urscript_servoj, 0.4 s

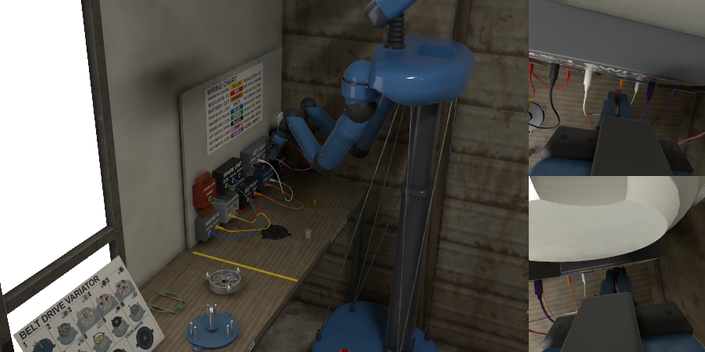R joints 14 14 108 7 -94 -12, 588 -316 209, 49 0 -87, 0 -100 0, 10. L joints -39 30 86 -14 -98 35, 562 -108 209, 39 0 -92, 1 -100 0, 10. Torso joints 763. Base. Camera -502 2209 1256, 39 -82 -41, -90 -43 1
servoj([0.2448, 0.2524, 1.8818, 0.1168, -1.6416, -0.2090]) # right
rq_move(227) # right
servoj([-0.6840, 0.5167, 1.5026, -0.2515, -1.7039, 0.6182]) # left
rq_move(227) # left
set_torso([0.763])
set_base([0.000, 0.000, 0.0000])

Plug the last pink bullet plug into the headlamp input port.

servoj([0.2478, 0.2314, 1.9117, 0.1198, -1.6349, -0.2107]) # right
rq_move(254) # right
servoj([-0.6846, 0.5146, 1.5075, -0.2523, -1.7061, 0.6180]) # left
rq_move(255) # left
set_base([0.000, 0.000, 0.0004])
